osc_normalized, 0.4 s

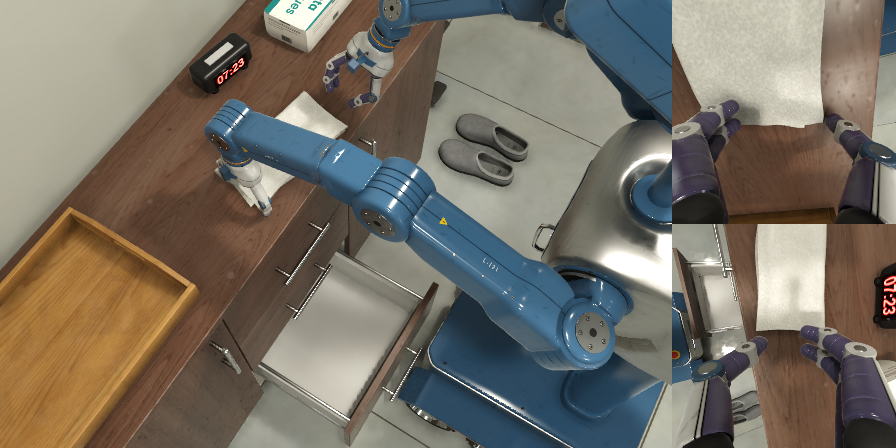R 656 -61 887, 33 35 -88, 94 -12 31, 36, tips 0 -27 145, 12 26 147, -12 26 146. L 719 201 818, 4 -1 -100, -95 30 -4, 95, tips 0 55 145, 12 -57 146, -12 -57 146. Camera 213 629 1955, 25 -36 -90, -85 -53 -2

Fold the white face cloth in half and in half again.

[0.000, 0.000, 0.000, 0.000, 0.000, 0.000, 0.43, 0.000, 0.000, 0.000, 0.000, 0.000, 0.000, 0.000, 0.000, 0.000, 0.008, 0.000, -0.002, -0.008, 0.005, 0.013, 0.02, 0.000, -0.118, -0.001, 0.000, 0.120, 0.002, 0.000, 0.099, 0.004]
